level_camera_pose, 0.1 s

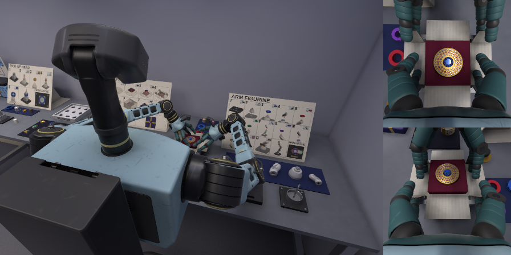R 44 652 817, -74 64 20, 26 0 97, 112, tips 19 -66 131, 19 66 131, -19 66 131, -19 -66 131. L -17 663 836, 55 82 -16, -27 0 -96, 104, tips 19 60 131, 19 -60 131, -19 -62 130, -19 62 131. Base. Camera 720, 0 57 82, 100 0 0
R511663454426564520526500597112t500500500i500500500m500500500r500500500 L496666459555582484473500404104t500500500i500500500m500500500r500500500 B500500500

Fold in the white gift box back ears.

R506661456426564520526500597112i500499500m500499500r500501500 L496667459555582484473500404104r500502499
